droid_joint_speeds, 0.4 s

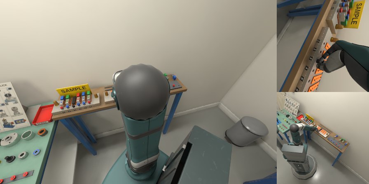R joints 32 -5 143 -5 -69, 406 -250 47, 6 -71 -70, 93 29 -21, 3, tips 15 34 124, 16 60 126, 6 44 67. Torso joints 544. Base. Head -53 44. Camera -10 107 600, 43 -57 -69, -80 -60 0

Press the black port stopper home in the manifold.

[0.00, 0.00, -0.01, 0.01, 0.00, 0.97, 0.001, -0.019, 0.004, -0.003, 0.025, 0.007, 0.000, 0.000, -0.003, 0.000, 0.000, 0.000, 0.000, 0.00, 0.00]
